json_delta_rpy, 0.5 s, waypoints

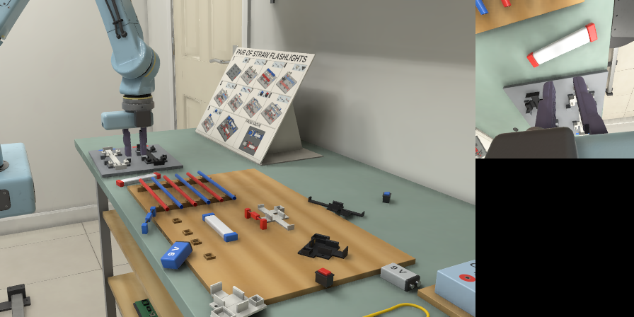R 410 -71 66, 0 0 -100, -100 2 0, 22. Base. Camera 155 -1092 333, 42 87 -27, 90 -44 0

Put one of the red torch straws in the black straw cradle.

{"arm": {"position": {"x": 34.1, "y": -169.7, "z": -4.9}, "rotation": {"roll": 0.1, "pitch": 0.1, "yaw": 0.9}}}
